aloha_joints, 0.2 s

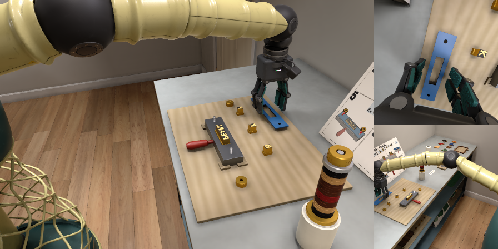R joints 104 -2 52 46 128 75 117, 964 87 46, -1 0 -100, -98 -18 1, 58. Torso joints 581. Camera 747 -606 468, -4 82 -57, 100 -1 -8
[1.819, -0.030, 0.909, 0.811, 2.239, 1.311, 2.048, 0.52, 0.581]

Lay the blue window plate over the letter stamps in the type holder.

[1.820, -0.029, 0.906, 0.818, 2.232, 1.296, 2.054, 0.52, 0.581]
